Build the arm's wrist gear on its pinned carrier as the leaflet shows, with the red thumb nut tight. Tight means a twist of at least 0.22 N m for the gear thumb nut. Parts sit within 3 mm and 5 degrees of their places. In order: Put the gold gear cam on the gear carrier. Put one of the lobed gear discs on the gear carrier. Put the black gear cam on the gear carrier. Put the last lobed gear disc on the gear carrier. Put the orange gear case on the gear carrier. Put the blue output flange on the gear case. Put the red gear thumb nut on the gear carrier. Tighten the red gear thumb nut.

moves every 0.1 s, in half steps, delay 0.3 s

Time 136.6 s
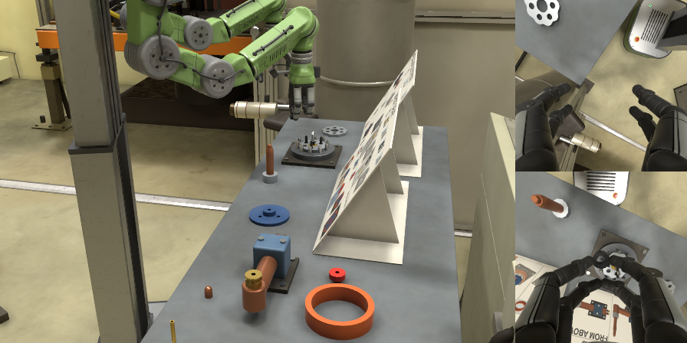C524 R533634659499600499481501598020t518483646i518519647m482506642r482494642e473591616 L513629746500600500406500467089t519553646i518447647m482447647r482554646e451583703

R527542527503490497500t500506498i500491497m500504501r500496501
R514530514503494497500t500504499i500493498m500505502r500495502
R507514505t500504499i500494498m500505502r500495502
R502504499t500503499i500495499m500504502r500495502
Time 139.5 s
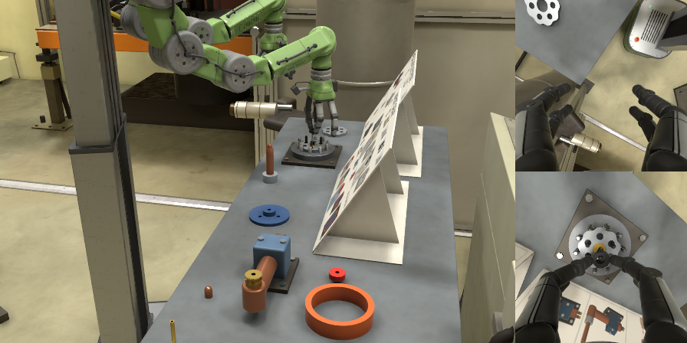C524 R544649670499600502467498594022t518482647i518520648m482559646r482441647e482592623 L513629746500600500406500467089t519553646i518447647m482447647r482554646e451584703

R499508498
R499508498
R499508498
R499508498
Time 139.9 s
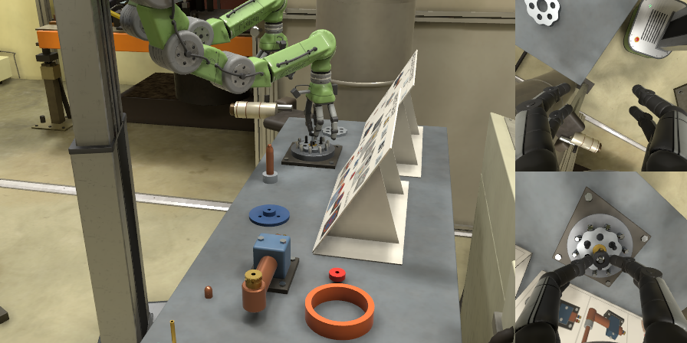C524 R544651669499600502467498594022t518482647i518520648m482559646r482441647e482593623 L513629746500600500406500467089t519553646i518447647m482447647r482554646e450584703

R499508498
R499510498
R497510500
R497508500
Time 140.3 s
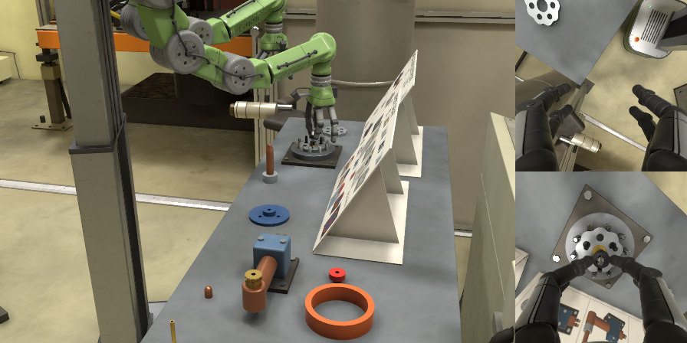C524 R544653670499600502467498594022t518482647i518520648m482559646r482441647e482593623 L513629746500600500406500467089t519553646i518447647m482447647r482554646e451584703

R499508498
R497508497
R497508497
R499510498
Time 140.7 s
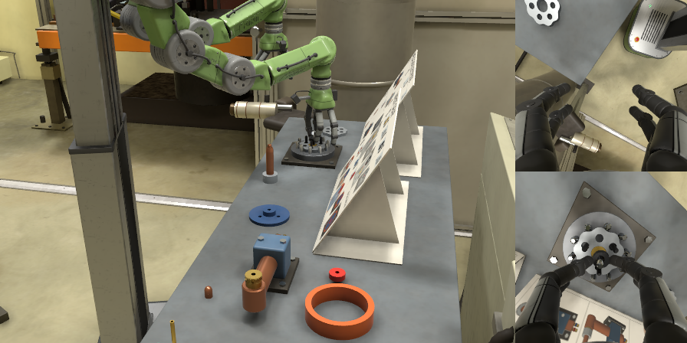C524 R544655670499600502467498594022t518482647i518520647m482559646r482441647e482594623 L513629746500600500406500467089t519553646i518447647m482447647r482554646e451584703

R499508498
R497504497
hold
hold
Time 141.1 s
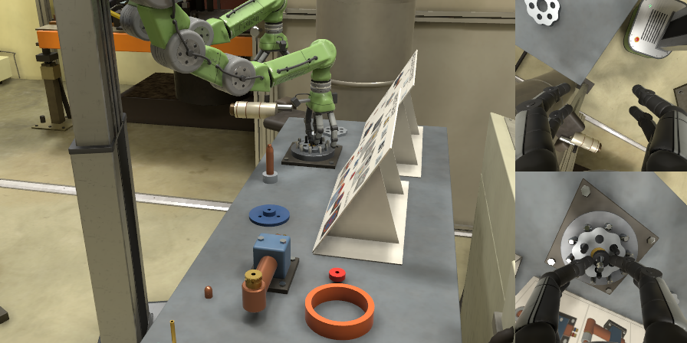C524 R544657670499600502467498594022t518482647i518520647m482559646r482441647e482594623 L513629746500600500406500467089t519553646i518447647m482447647r482554646e451584703

hold
R499498498t500487500i500509500
Rt500480499i500513500
Ri500513499
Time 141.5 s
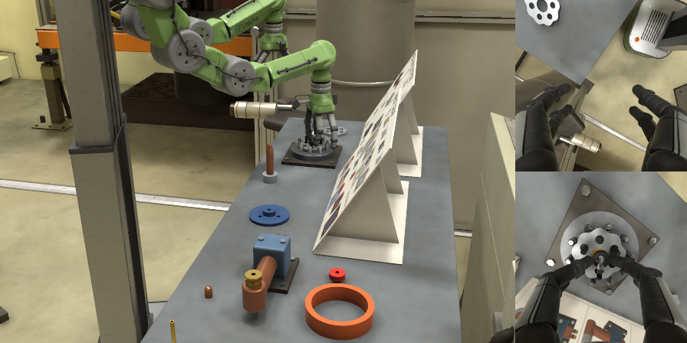C524 R544658670499600502467498594022t518482647i518520647m482559646r482441647e482594623 L513629746500600500406500467089t519553646i518447647m482447647r482554646e451584703

Rt500499499i500502499
Rt500509500i500496499
Rt500512501i500495500
hold
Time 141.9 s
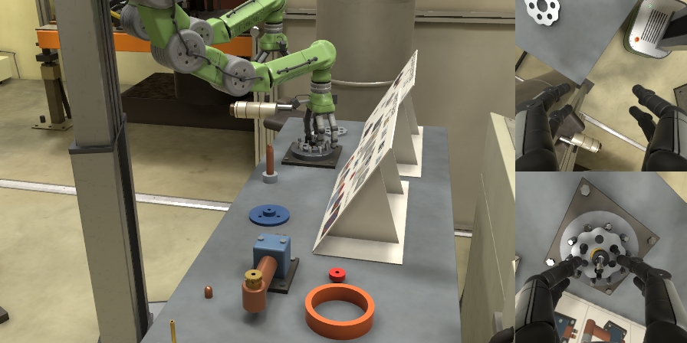C524 R544658670499600502467498594050t518465646i518531647m482559646r482441647e482594623 L513629746500600500406500467089t519553646i518447647m482447647r482554646e451584703

hold
hold
hold
R497492500497500500500 L503490495
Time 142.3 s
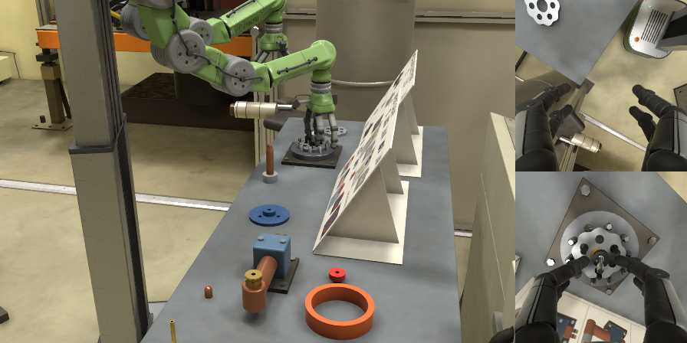C524 R544658670499600502467498594033t518477647i518527647m482559646r482441647e482594623 L513629746500600500406500467089t519553646i518447647m482447647r482554646e451584703

R497484500496500498500 L511482491
R499462498 L530484480
R496442495499502498500 L553492467
R491428486498506501500 L578504453500498500500
R482424476498514501500 L598520442e565506506
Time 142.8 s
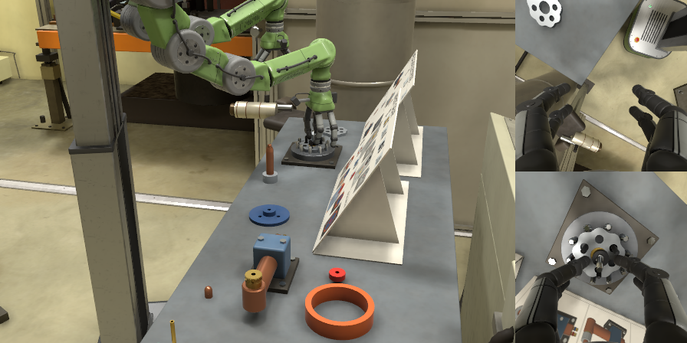C524 R544655670500600500467500594033t518477647i518526647m482559646r482441647e482593623 L515627745500600500406500467089t519553646i518447647m482447647r482554646e453582704

R472436461500522500500 L607544437
R465454451500528500500 L608562436500498497500
R464474454500528503500 L602570438
R472490463498524504500 L592572445
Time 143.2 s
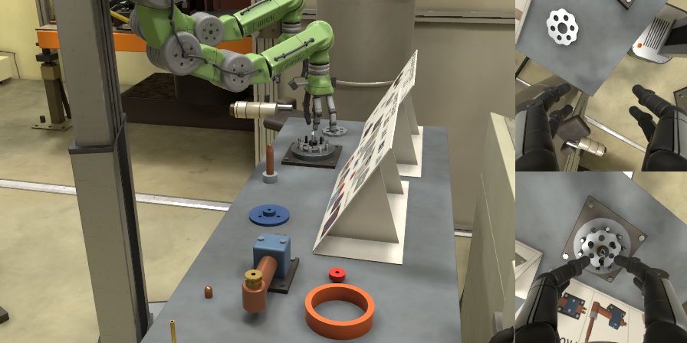C524 R542640667501600500474500596033t518477647i518526647m482559646r482441647e479592620 L533630735499600500406499466089t519553646i518447647m482447647r482554646e466582705

R482502476498514501500 L578574453500498497500
R490506488498506501500 L563572463
R493504495 L546560474
L528544484501500494500
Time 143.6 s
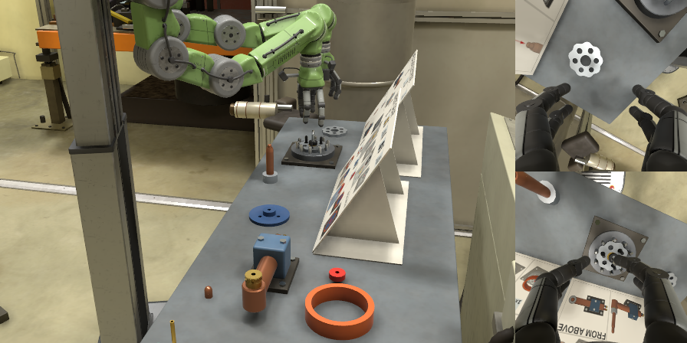C524 R536636658500600500492500600033t518477647i518526647m482559646r482441647e473593615 L554645723498600500406498465089t519553646i518447647m482447647r482554646e482583704

L514526488
L503512495
L499502498
hold
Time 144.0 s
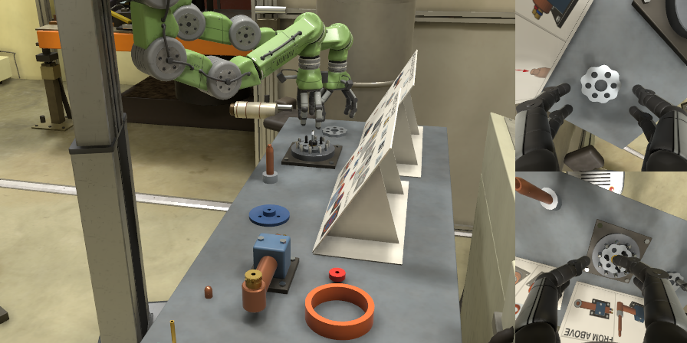C524 R535637658500600500493500600033t518477647i518526647m482559646r482441647e473594615 L563657718498600499407498464089t519553646i518447647m482447647r482554646e488584703

hold
hold
hold
hold
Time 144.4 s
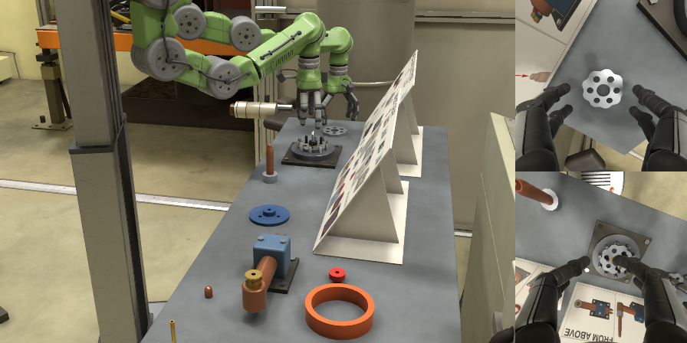C524 R535637657500600500493500600033t518477647i518526647m482559646r482441647e473594615 L563658718500600500407499464089t519553646i518447647m482447647r482554646e488584703

R497498497
hold
hold
hold
L495502497500498500500
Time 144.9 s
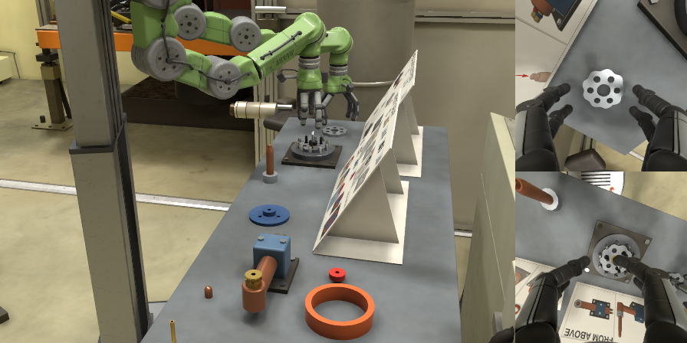C524 R535637657500600500493500600033t518477647i518526647m482559646r482441647e473594615 L563658718500600500407500464089t519553646i518447647m482447647r482554646e488584703

L490508498500496500500
L490524498
L494536499
L499540498
L499534498502500499500
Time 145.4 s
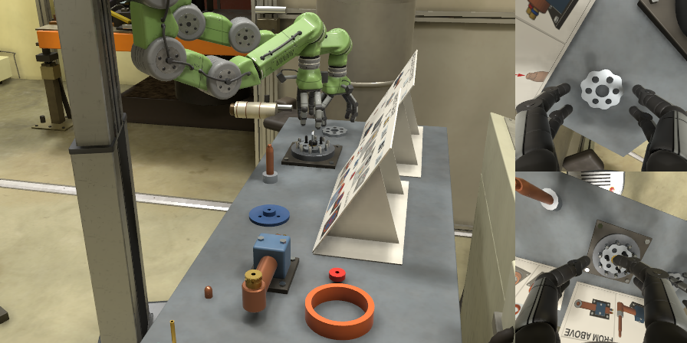C524 R535637657500600500493500600033t518477647i518526647m482559646r482441647e473594615 L562661718500600499407499463089t519553646i518447647m482447647r482554646e487585703

L499522498
L499508498
L496504498
hold
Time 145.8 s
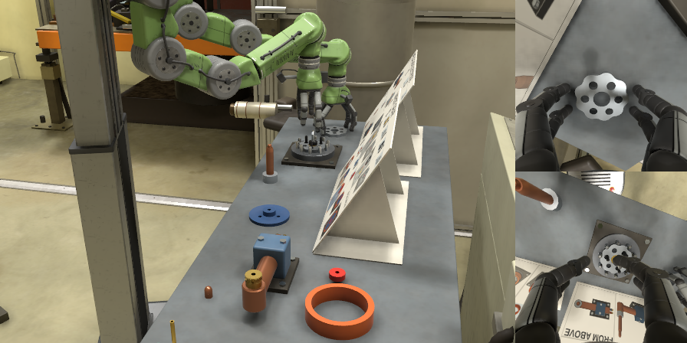C524 R535637657500600500493500600033t518477647i518526647m482559646r482441647e473594615 L563668718500600500407500463089t519553646i518447647m482447647r482554646e489587703

hold
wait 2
Lr500500501
hold
Li500499500r500499501
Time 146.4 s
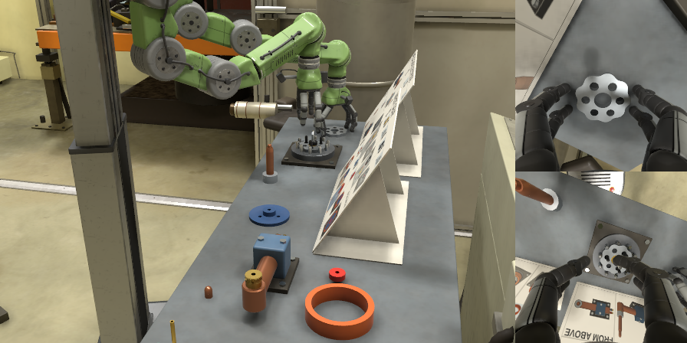C524 R535637657500600500493500600033t518477647i518526647m482559646r482441647e473594615 L563668718500600500407500463089t519553646i518447647m482447647r482553646e489587703

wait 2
Lt500494500i500505500m500505500r500495500
Lt500489501i500511500m500511500r500489500
Lt500489500i500512500m500512500r500488500
Li500512500m500512500r500488500
Lt500505500i500502500m500502500r500498500
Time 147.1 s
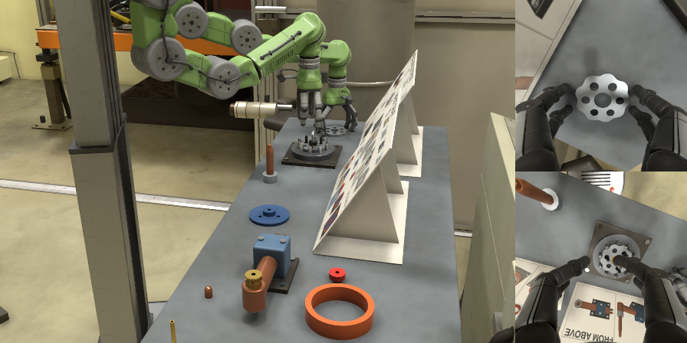C524 R535637657500600500493500600033t518477647i518526647m482559646r482441647e473594615 L563668718500600500407500463085t519549646i518448647m482449647r482552647e489587703

Lt500499500i500510499m500511499r500491500
Lt500490499i500519497m500520497r500481498
Lt500485499i500525496m500525496r500474497
Li500522497
Lm500522497
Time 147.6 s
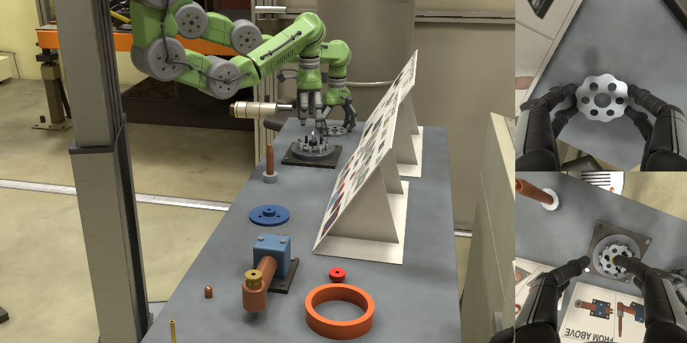C524 R535637657500600500493500600033t518477647i518526647m482559646r482441647e473594615 L563668718500600500407500463070t519545647i518459646m482459646r482545646e489587703

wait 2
R502492493500504500500t500482500i500514500m500481501r500519500 L496502498
R506486485500506500500t500477500i500520500m500487501r500513500
R516486466500512500500t500476500i500522500m500497500r500503500 L496498498
R526490450500518500500t500481500i500520500m500510500r500490500 L496494498
R531494443500520500500t500482500i500519500m500515500r500484500 L496486498500498500500
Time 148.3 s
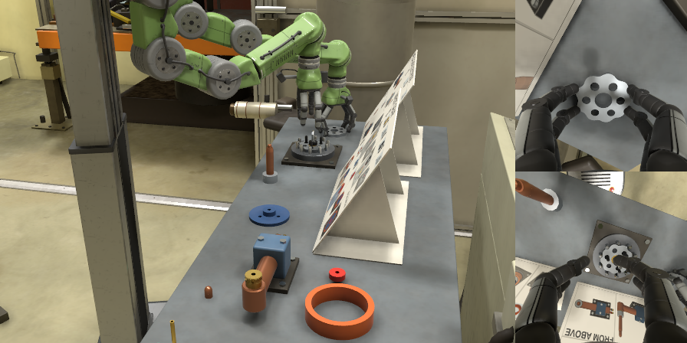C524 R535636656500600500495500600050t518467647i518533647m482550647r482450647e473593615 L563668718500600500407500463068t519544647i518460646m482460646r482544646e489587703

R526496444500520500500t500483499i500518499m500517499r500483499 L493474495500494500500
R520498452500518500500t500483499i500518499m500518499r500482499 L479446484500480500500
R515498464499512498500t500489500r500488500 L460420471500460500500
R506498476499508498500t500493500m500506500 L440402456500438500500
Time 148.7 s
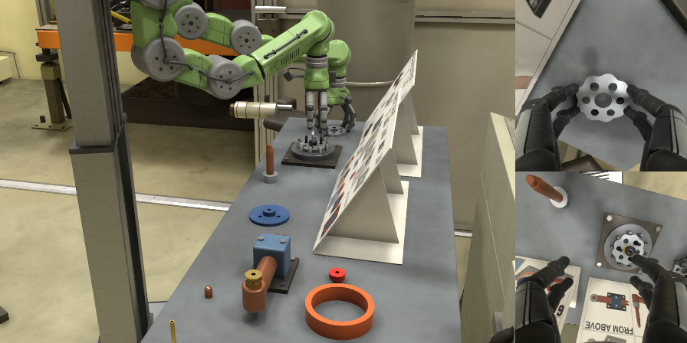C524 R541634647500600500507500600103t518440647i518559647m482559647r482441647e475593611 L562667718499600500408500462068t519544647i518460646m482460647r482544647e487587702

R500498487t500499500 L426402445500422500500e429486474
R498498494 L424410443498420501500
L432426450498426501500
L447454461498442504500
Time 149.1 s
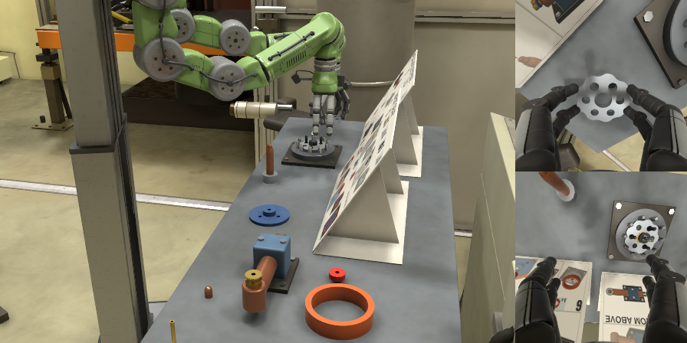C524 R544634640500600500516500599126t518425647i518574646m482574646r482426647e476592609 L553650711501600500426501433068t519544647i518459646m482459647r482544647e473585698

L464480473498458504500
L482498484500476503500
L490506491500488503500
L493504495
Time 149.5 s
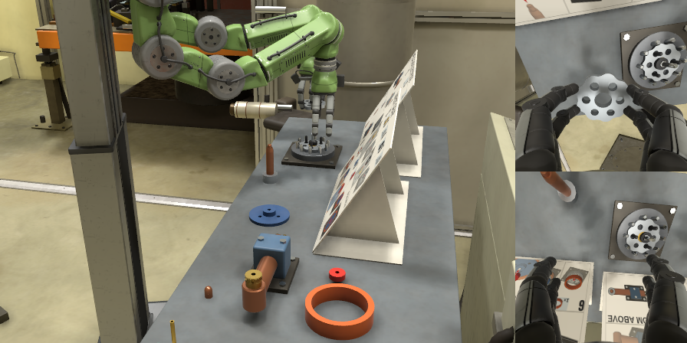C524 R544634640500600500516500599126t518426647i518574646m482574647r482426647e477592609 L540638702501600500465500406068t519544647i518460646m482460647r482544647e462581694

hold
hold
hold
R499498498
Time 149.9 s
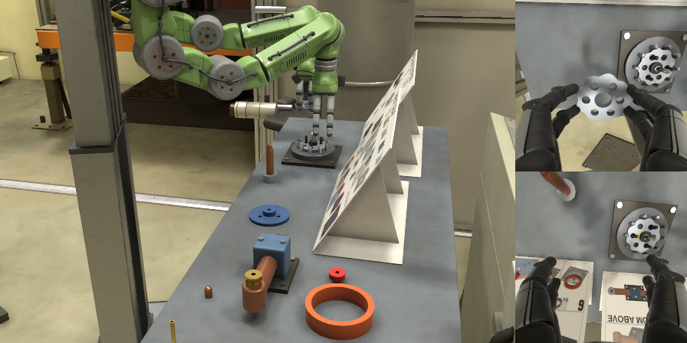C524 R544634640500600500516500599126t518426647i518574646m482574647r482426647e476592609 L538639700500600500474500404068t519544647i518460646m482460647r482544647e461581694

hold
B500496500
B500485500
B499471500
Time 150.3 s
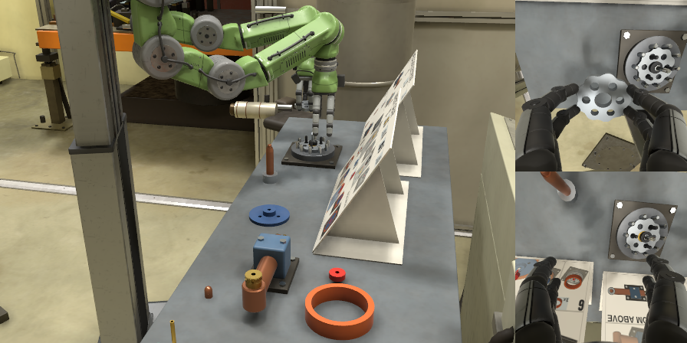C524 R544634640500600500516500599126t518426647i518574646m482574647r482426647e477592609 L538639700499600500474500404068t519544647i518460646m482460647r482544647e461581694

L498494488502500499500 B499458500
B499451500
B499450500
B499455500
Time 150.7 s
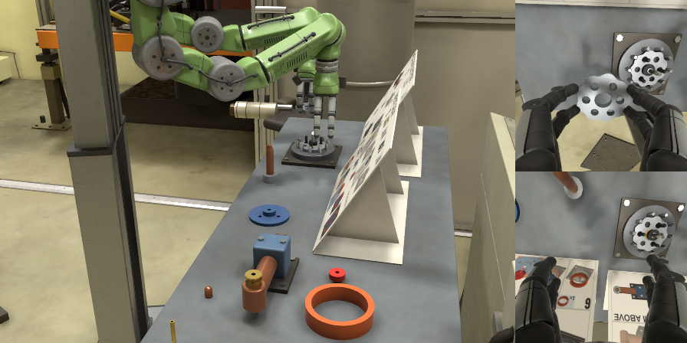C524 R545634631500600499515501599126t518426647i518574646m482574647r482426647e477592598 L539639691500600499474499404068t519544647i518459646m482460647r482544647e462581683

B499466500
B499482500
hold
hold
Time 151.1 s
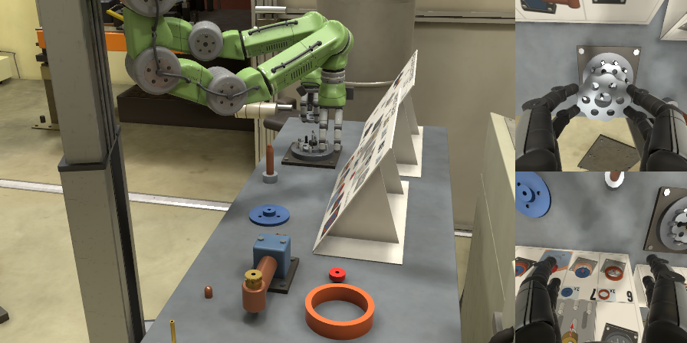C524 R546634608500600501516499599126t518426647i518574646m482574647r482426647e478592580 L540638668500600501474501404068t519544647i518460646m482460647r482544647e463581664

hold
hold
hold
hold
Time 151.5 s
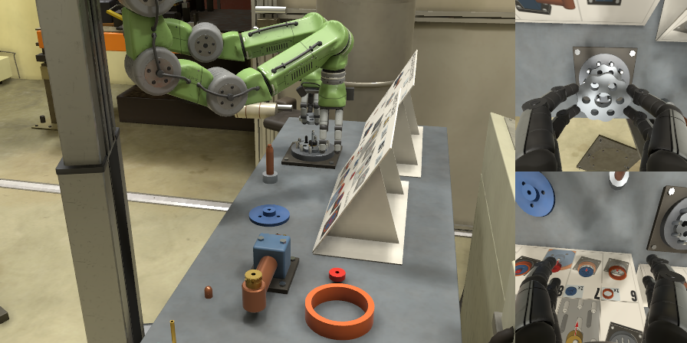C524 R546634611500600499515501599126t518426647i518574646m482574647r482426647e478592579 L540639671500600499474499404068t519544647i518460646m482460647r482544647e463581663

hold
hold
hold
hold
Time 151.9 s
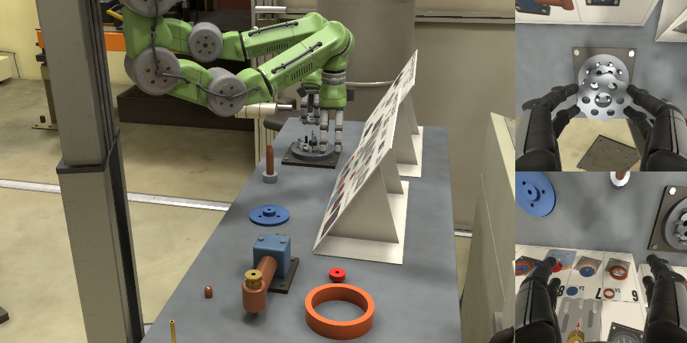C524 R546634608500600500516500599126t518426647i518574646m482574647r482426647e478592578 L540639669500600500473500404068t519544647i518460646m482460647r482544647e463581663

R496498495 L497502503
R493498480500504500500 L497510500
R486498452500510500500 L497524497
R478498427500514500500 L497538497
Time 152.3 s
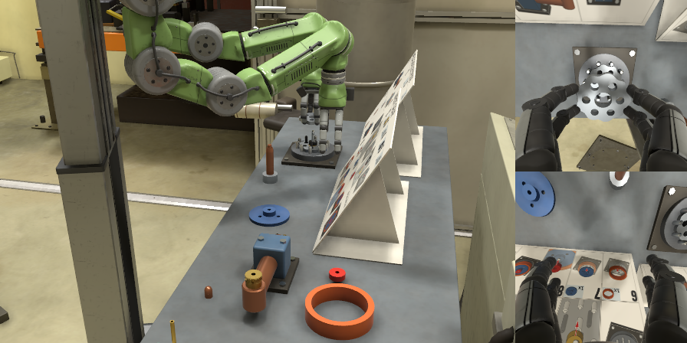C524 R546634609500600499515501599126t518426647i518574646m482574647r482426647e478592578 L540639670500600500474500404068t519544647i518460646m482460647r482544647e463582663

R473500398500520500500 L497540497
R473498377500524500500 L497534497
R475492367500526500500 L499520498
R477482366498528501500 L497510500
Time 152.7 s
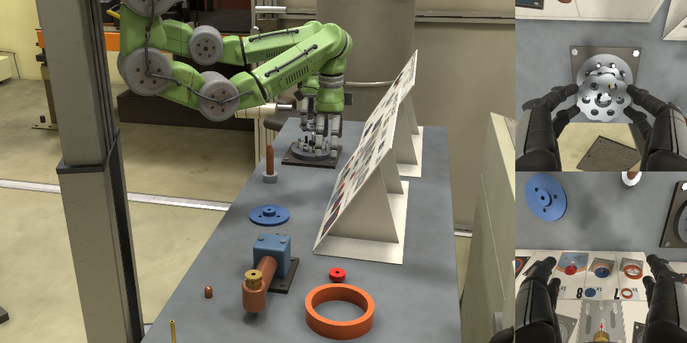C524 R542634595500600500526500597126t518426647i518574646m482574647r482426647e472594572 L540647670499600500474500404068t519544647i518460646m482460647r482544647e463584663

R476462364498528501500
R476448364498528501500
R471454365498528501500
R465470368497528503500
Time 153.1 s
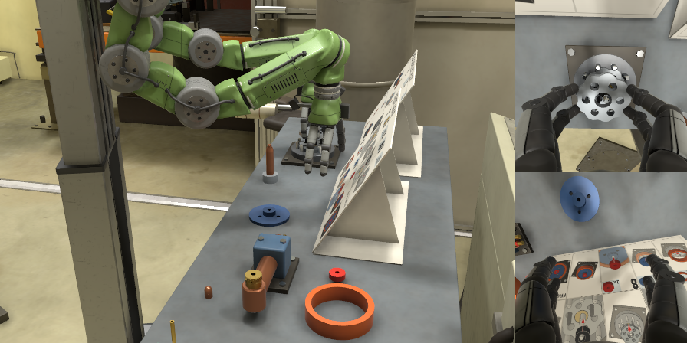C524 R537630567500600501544499590126t518426647i518574646m482574647r482426647e464593563 L540650670500600500474500404068t519544647i518460646m482460647r482544647e463586663

R461486369497528503500
R462494370497528500500
R469504369497528500500
R475514367498528501500
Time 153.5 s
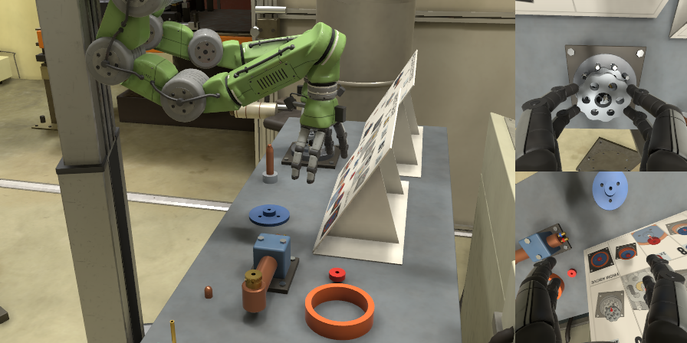C524 R531623539500600501561500579126t518426647i518574646m482574647r482426647e461587558 L540650670500600500474500404068t519544647i518460646m482460647r482544647e463586663

R486536364498528501500
R497558362497526500500
R512572368497526500500
R525576380497524500500
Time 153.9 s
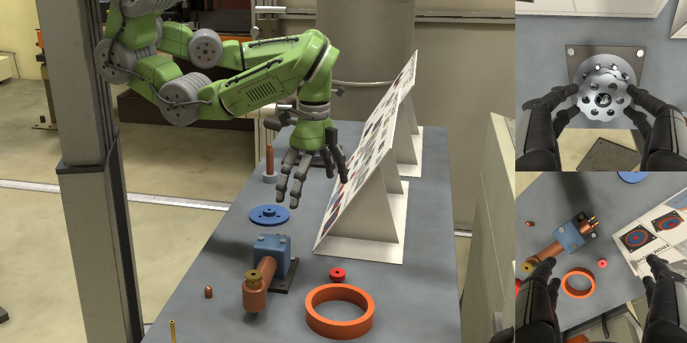C524 R526627511500600501576499565126t518426647i518574646m482574647r482426647e464589549 L540650670500600500474500404068t519544647i518460646m482460647r482544647e463586663

R532576401496522498500
R533574421496518498500
R526562444496512498500
R520546465
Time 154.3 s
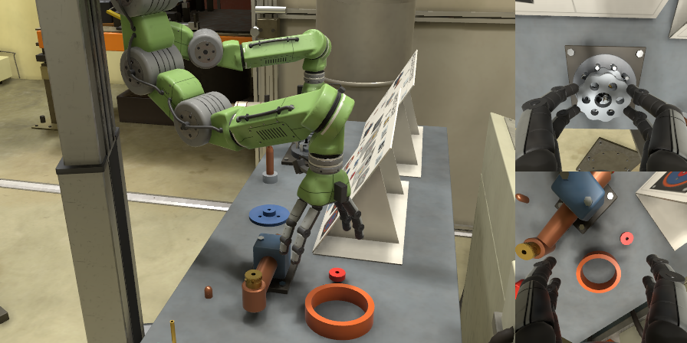C524 R530643486499600501586500551126t518426647i518574646m482574647r482426647e474595535 L540650670500600500474500404068t519544647i518460646m482460647r482544647e463586663

R512528483496502495500
R506514492
R500504497
hold
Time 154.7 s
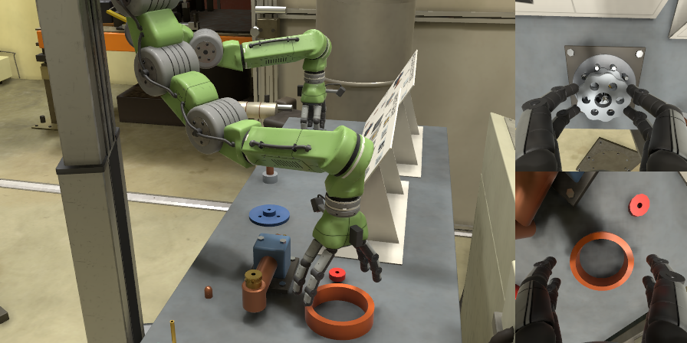C524 R535654477499600501589501546126t518426647i518574646m482574647r482426647e479595529 L540650670500600500474500404068t519544647i518460646m482460647r482544647e462586663

hold
hold
Re503466497
hold
R498498504 L497498503
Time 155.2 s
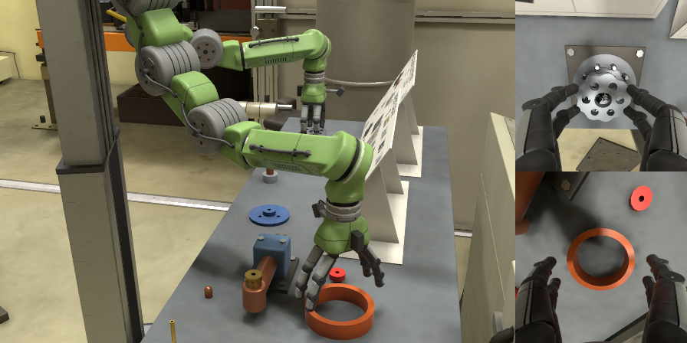C524 R535655476500600500589500546126t518426647i518574646m482574647r482426647e479595529 L540650670500600500474500404068t519544647i518460646m482460647r482544647e463586663

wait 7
L499498498498500501500
hold
L499500498
L497504500
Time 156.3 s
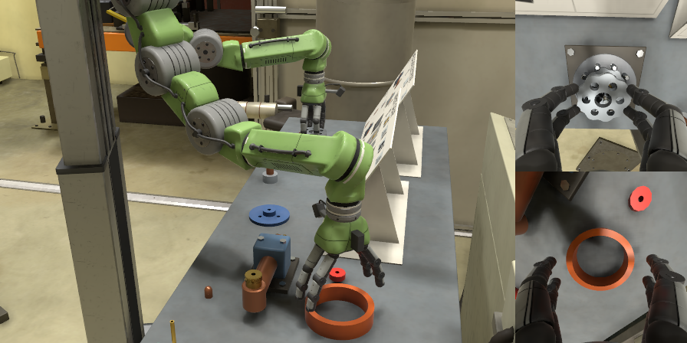C524 R535655476500600500589500546126t518426647i518574646m482574647r482426647e479595529 L540650670500600500474500404068t519544647i518460646m482460647r482544647e463586663

L497506503
L497506503
L497506503
L498506501
